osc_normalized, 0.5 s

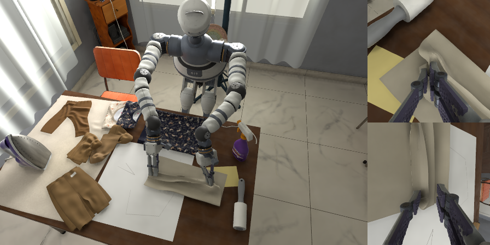R 703 -38 33, 61 15 -78, 79 -5 61, 31. L 688 228 41, 48 29 -83, 67 -73 13, 3. Camera 1167 271 1064, -59 -19 -78, -27 96 -3

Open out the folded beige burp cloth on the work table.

[-0.083, 0.000, 0.004, 0.000, 0.000, 0.000, 0.49, 0.000, 0.000, 0.000, 0.000, 0.000, 0.000, 1.00]
